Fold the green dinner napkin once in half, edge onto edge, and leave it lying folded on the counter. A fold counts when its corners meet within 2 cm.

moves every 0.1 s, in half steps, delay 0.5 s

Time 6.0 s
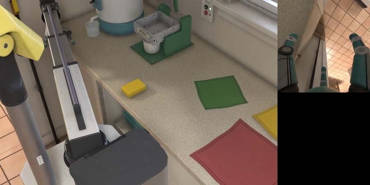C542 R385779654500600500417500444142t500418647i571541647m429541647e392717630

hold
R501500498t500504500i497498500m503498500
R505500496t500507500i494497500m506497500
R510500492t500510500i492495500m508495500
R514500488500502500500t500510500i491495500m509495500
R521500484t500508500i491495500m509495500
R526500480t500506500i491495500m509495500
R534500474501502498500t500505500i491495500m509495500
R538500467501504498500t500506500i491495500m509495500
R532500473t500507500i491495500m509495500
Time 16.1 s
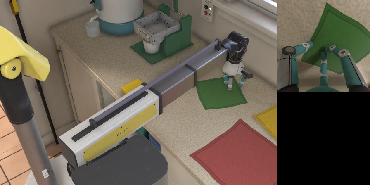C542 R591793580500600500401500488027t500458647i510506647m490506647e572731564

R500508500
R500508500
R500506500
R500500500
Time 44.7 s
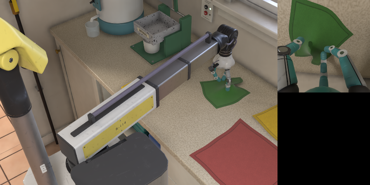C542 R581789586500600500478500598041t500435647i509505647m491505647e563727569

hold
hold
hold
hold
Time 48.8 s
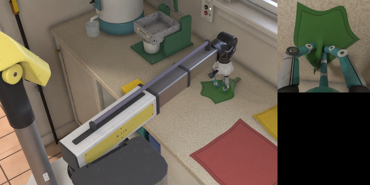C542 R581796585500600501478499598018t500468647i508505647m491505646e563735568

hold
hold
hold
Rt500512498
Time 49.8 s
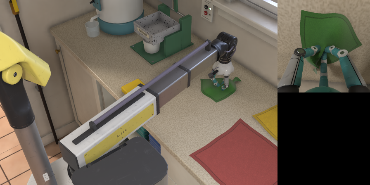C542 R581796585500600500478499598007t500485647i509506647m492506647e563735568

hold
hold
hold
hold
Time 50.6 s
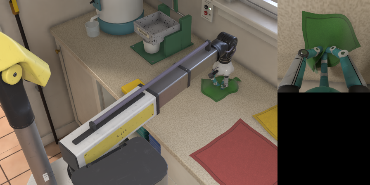C542 R581796585500600501478499598006t500489647i509508647m492507647e563735568

R500498507
R500484507e499482497
R501466505e499464497
R500448500e499454497
R498442499e499450497
R500444500e499452497
R500452500e499452497
R500468500e499468497
hold
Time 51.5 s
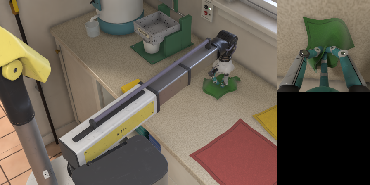C542 R581793586499600501478499598005t500490647i509507647m492507647e563731568

hold
R500500500
hold
hold
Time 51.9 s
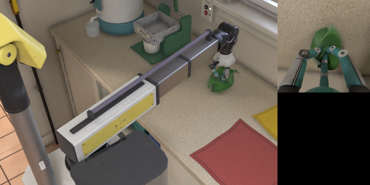C542 R581782586499600502478498598005t500490647i509507647m492507647e563720568

hold
R500500500
hold
hold
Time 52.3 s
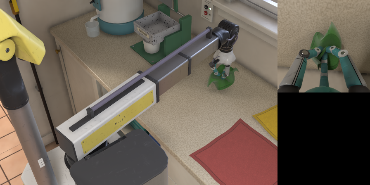C542 R581781586499600502478498598005t500490647i509507647m492507647e563719568

hold
hold
hold
hold
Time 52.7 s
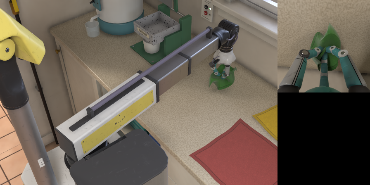C542 R581781586499600502478498598005t500490647i509507647m492507647e563719568

hold
hold
hold
hold
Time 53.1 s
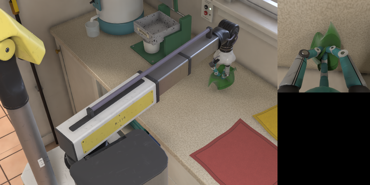C542 R581781586499600502478498598005t500490647i509507647m492507647e563719568

hold
hold
hold
hold
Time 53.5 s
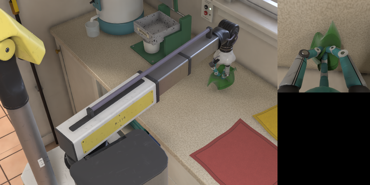C542 R581781586499600502478498598005t500490647i509507647m492507647e563719568

hold
hold
hold
hold
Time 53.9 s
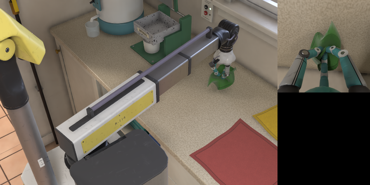C542 R581781586499600502478498598005t500490647i509507647m492507647e563719568

hold
hold
hold
hold
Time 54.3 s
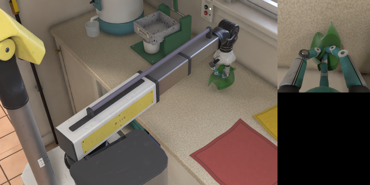C542 R581781586499600502478498598005t500490647i509507647m492507647e563719568

hold
hold
hold
hold
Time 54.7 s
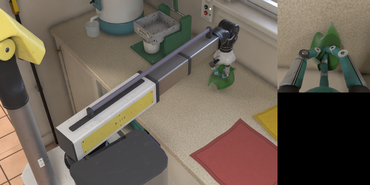C542 R581781586499600502478498598005t500490647i509507647m492507647e563719568

hold
hold
hold
hold
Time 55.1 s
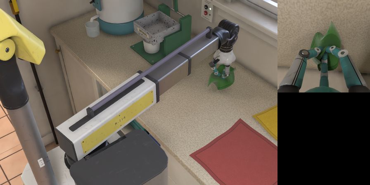C542 R581781586499600502478498598005t500490647i509507647m492507647e563719568

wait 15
R500506500e499506497
R500520500e499520497
R500534500e499534497
R500540500e499540497
R500532500e499532497
hold
hold
hold
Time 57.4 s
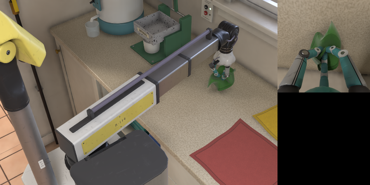C542 R581784586499600502478498598005t500490647i509507647m492507647e563721568

hold
hold
Rt500493499
Rt500492498
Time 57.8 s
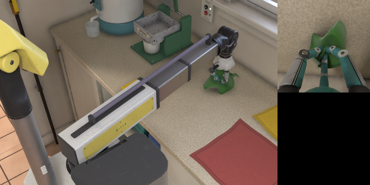C542 R581789586499600502478498598005t500490647i509507647m492507647e563727568

Rt500490500
Rt500486502
Rt500484502
Rt500485501
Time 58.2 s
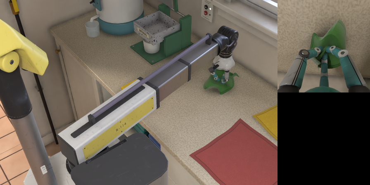C542 R581789586499600502478498598005t500490647i509507647m492507647e563727568

Rt500485500
Rt500484500
Rt500484499
Rt500487499
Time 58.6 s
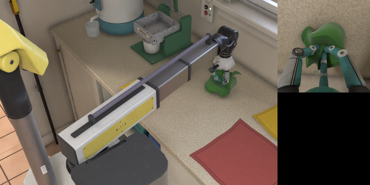C542 R581789586499600502478498598013t500476647i509505647m491505647e563727568

hold
hold
hold
hold
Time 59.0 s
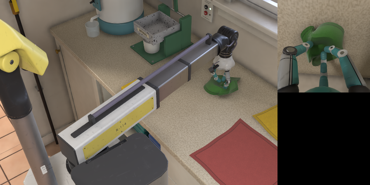C542 R581789586499600502478498598027t500456648i509505647m491505647e563727568

R500496500
R500484500e499484497
R500466500e499468497
R498448499e499456497
R498440499e499452497
R500438500e499452497
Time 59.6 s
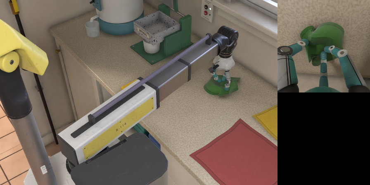C542 R581789586499600502478498598033t500446647i509505647m491505647e563727568

R500440500e501452498
R500444500e501452498
R500456500e498458499
hold
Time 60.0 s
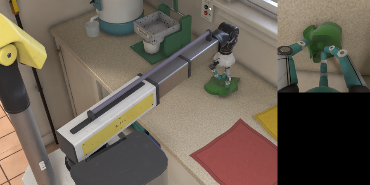C542 R581783586499600502478498598033t500446647i509505647m491505647e563721568

hold
hold
hold
hold
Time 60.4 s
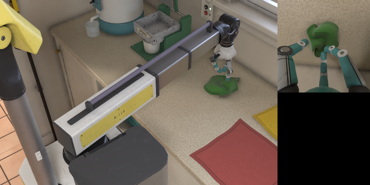C542 R581773586499600502478498598033t500446647i509505647m491505647e563711568

R502500501
R515500509
R546500525
R578500544498500499500
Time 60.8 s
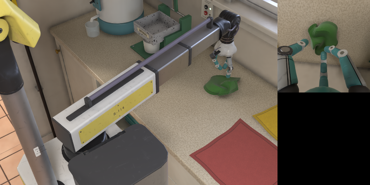C542 R581770586499600502478498598033t500446647i509505647m491505647e563708568

R595500552
R584500547498500499500
R551500528
R519500511
hold
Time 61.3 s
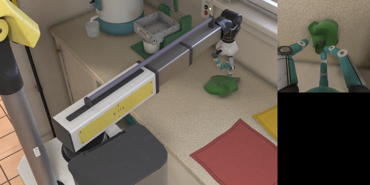C542 R585770588500600502478498598033t500446647i509505647m491505647e567708570

hold
R500500500
hold
R500506500e501506503
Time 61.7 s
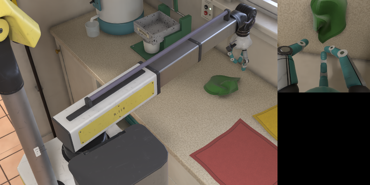C542 R601770597500600500478500598033t500446647i509505647m491505647e582708580

R500520500e499520502
R500538500e499536502
R500554500e502546501
R500562500e500548500
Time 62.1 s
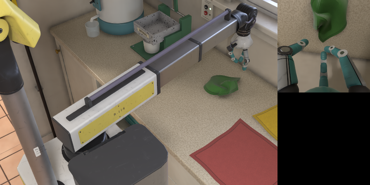C542 R601770597500600501478499598033t500446647i509505647m491505647e583708580

R500560500e500548500
R500560500e499548502
R500560500e499548502
R500554500e499548502
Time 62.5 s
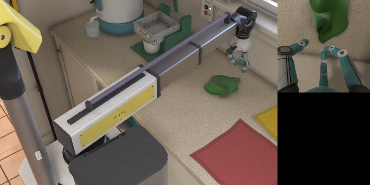C542 R601775597500600501478500598033t500446647i509505647m491505647e583712580

R498540499e500540500
hold
hold
R500496500
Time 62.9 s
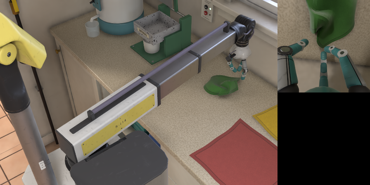C542 R601785597500600501478500598033t500446647i509505647m491505647e583722580

hold
hold
R500502500
R500510500e501510503
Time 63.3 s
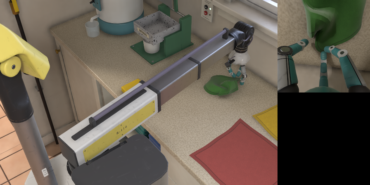C542 R601792597500600501478499598033t500446647i509505647m491505647e583730580

R500520500e501520503
R500522500e501524503
R500514500e501514503
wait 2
Rt500511500
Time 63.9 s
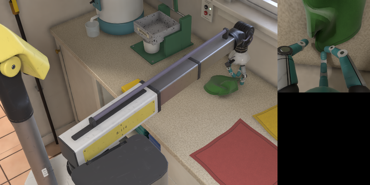C542 R601792597500600501478499598033t500446647i509505647m491505647e583730580

Rt500517501
Rt500516501
Rt500515500
Rt500515499
Rt500513499
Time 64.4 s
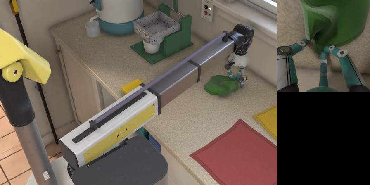C542 R601795597500600501478500598033t500446647i509505647m491505647e583733580

hold
hold
hold
hold
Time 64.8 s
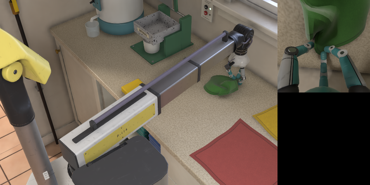C542 R601795597500600501478500598021t500464648i509505647m491505647e583733580

hold
hold
hold
hold
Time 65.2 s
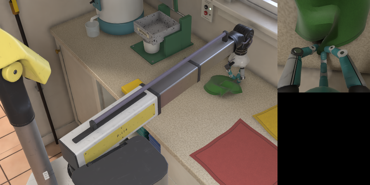C542 R601795597500600501478500598013t500477647i509505647m491505647e583733580

Rt500511500
hold
Rt500512499
Rt500513496
hold
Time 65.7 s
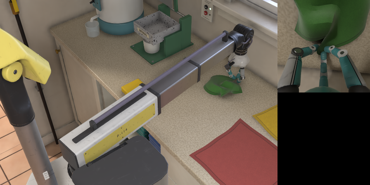C542 R601795597500600501478499598012t500477647i509505647m491505647e583733580

hold
hold
hold
hold
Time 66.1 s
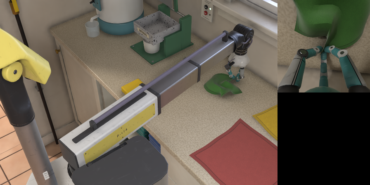C542 R601795597500600501478500598004t500490647i509505647m491506647e583733580

R500496500
R500484500e501486503
R500468500e501468503
R500452500e501458503
R500442500e501452503
R500438500e501452503
R500440500e502452501
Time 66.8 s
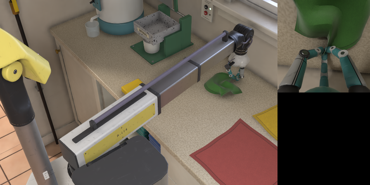C542 R601795597500600501478499598005t500492646i509507647m491508647e583733580

R500440500e502452501
R500438500e502452501
R500440500e501452503
R500448500e501452503
